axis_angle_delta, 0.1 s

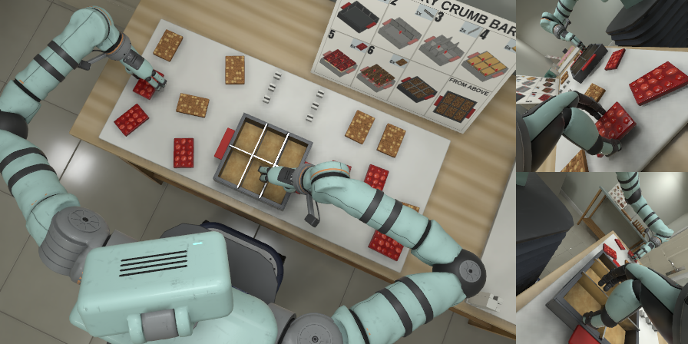R 348 -54 72, -1 0 -100, -1 100 0, 50, tips 13 8 104, 18 71 105, 3 71 105. L 458 353 38, 0 0 -100, 6 100 0, 47, tips 13 -10 104, 17 -69 105, 3 -70 105. Base. Camera 181 -77 1112, 16 7 -98, 41 -91 0

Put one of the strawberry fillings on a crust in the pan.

right position: 0.2 -0.3 0.9; gripper: 5.7; thumb: 0.0 -0.4 0.0; index: 0.0 0.3 0.0; middle: 0.0 0.2 0.0
left position: -1.0 -3.3 3.3; rotation: -0.19 0.09 0.98 0.4; gripper: 3.1; thumb: 0.1 -1.3 -0.2; index: 0.0 0.7 -0.1; middle: 0.0 0.4 -0.1
base: 0.0 0.0 0.0
